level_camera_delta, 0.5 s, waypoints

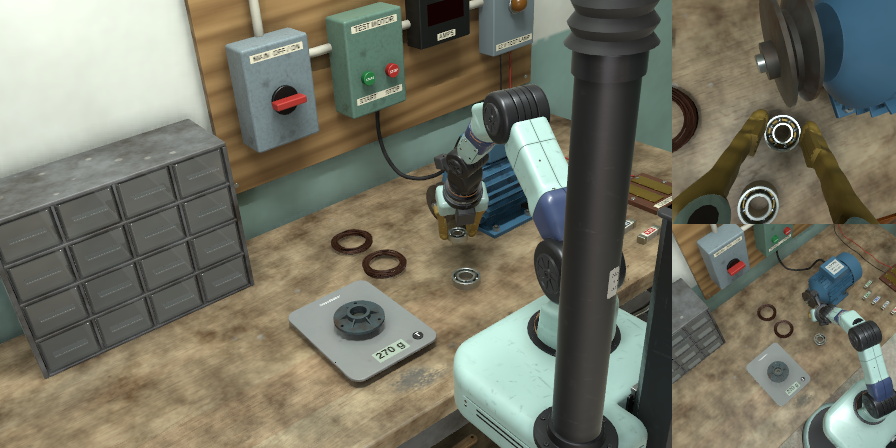R 157 702 1144, -2 88 47, 100 0 4, 36. Camera 758, -5 50 86, 99 11 0

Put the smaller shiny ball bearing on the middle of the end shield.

R400445387500461500490
